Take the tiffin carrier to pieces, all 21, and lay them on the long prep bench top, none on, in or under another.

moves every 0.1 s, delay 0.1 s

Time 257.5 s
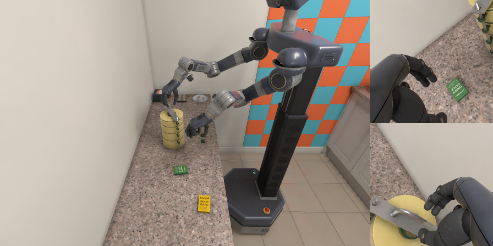C536 R475644495500600500410500456025t515528624i524568625m506567625r490540566l479539560e543621565 L511655437500600500600500497051t515486624i524421625m507420625r490460566l479461560e573636491

R501507500t501511497i499494499m500494498r500500497l500500498
Rt500499500i500499500m500499500r500500501l500501500
Rm500502501r500500501l500500501
Rt499497502i501499501m500498501l500500501
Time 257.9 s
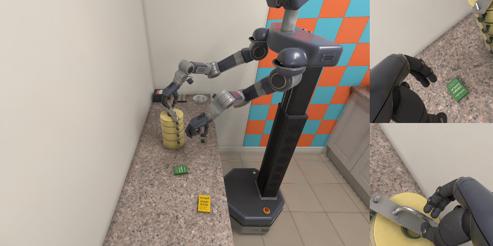C536 R475647495500600500410500456016t515533623i523564625m506563625r490540565l479539559e544621566 L511655437500600500600500497051t515486624i524421625m507420625r490460566l479461560e573636491

Rt500502501i500497501
Rt500504500i500496500m500495500
Rt500505500i500494500m500495500
Rt500505500i500494500m500495500
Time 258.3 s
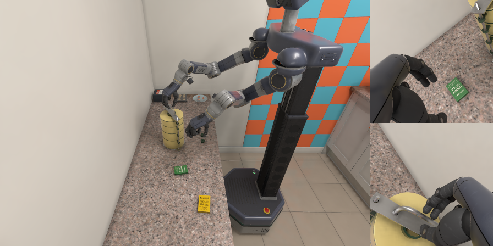C536 R475647495500600500410500456013t515533624i524562626m506560625r490540566l479539560e544621566 L511655437500600500600500497051t515486624i524421625m507420625r490460566l479461560e573636491

Rt500504500i500495500m500495500
Rt500505500i500494500m500495500
Rt500500499i500494500m500500499
Rt500505498i499497498m500497498
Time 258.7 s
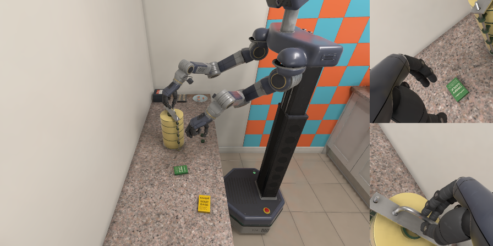C536 R475647495500600500410500456005t515536625i524556626m506556626r490540566l479539560e544621566 L511655437500600500600500497051t515486624i524421625m507420625r490460566l479461560e573636491

Rt501513495i498495497m499494497r500500498l500500498
Rt502521493i498493496m499491497r500500497l501500497
Rt503521492i498491496m499491496
Rr500500497l501501497
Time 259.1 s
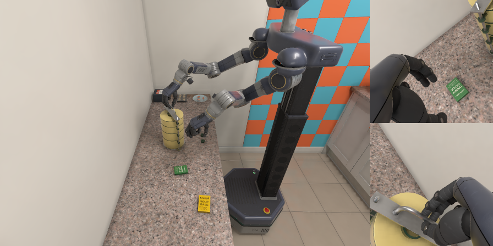C536 R475647495500600500410500456003t515537624i523555625m506556625r490540564l479539558e544621566 L511655437500600500600500497051t515486624i524421625m507420625r490460566l479461560e573636491

Rt502518493i498490496r500500497
Rl500500498
Rr500500497l500500498
hold
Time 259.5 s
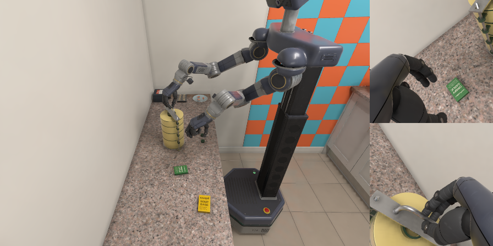C536 R475647495500600500410500456002t515538624i524555625m506555625r490540561l479540555e544621566 L511655437500600500600500497051t515486624i524421625m507420625r490460566l479461560e573636491

Rr500501497l500501498
R501495500
R501492500
R502491499r500501498l500501499
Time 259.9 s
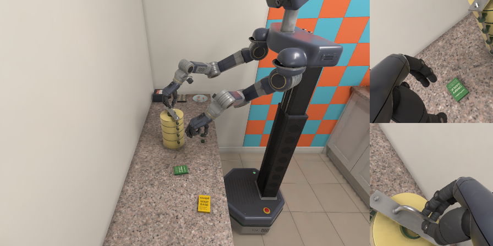C536 R475645495500600500410500456002t515538624i524555625m506555625r490541558l479541552e543621565 L511655437500600500600500497051t515486624i524421625m507420625r490460566l479461560e573636491

R502491499
R502491500
R502491500r499501499l500501499
R501491500
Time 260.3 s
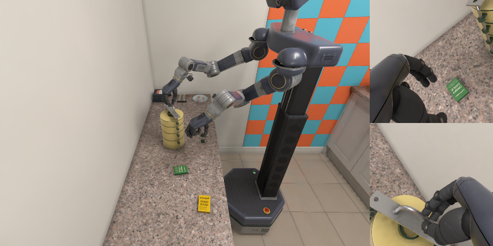C536 R475642495500600500410500456002t515538624i524555625m506555625r490542556l478542551e543620565 L511655437500600500600500497051t515486624i524421625m507420625r490460566l479461560e573636491

R501491500
R501491500
R501492499
hold
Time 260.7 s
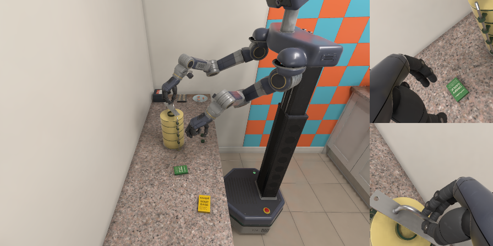C536 R475639495500600500410500456002t515538624i524555625m506555625r490543556l478542551e542618565 L511655437500600500600500497051t515486624i524421625m507420625r490460566l479461560e573636491

R501498500
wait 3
R502499500
L500498500500500501500
L498496499500500502500
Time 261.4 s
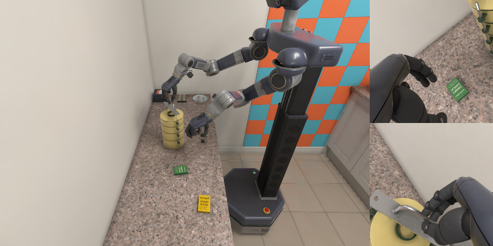C536 R475638495500600500410500456002t515538624i524555625m506555625r490543556l478542551e541617565 L511655437500600500600500497051t515486624i524421625m507420625r490460566l479461560e573636491

L495492499500499503500
L492488498501498504500e494501495
L489484497501498505500e493502492
L487481496501498507500e491501492
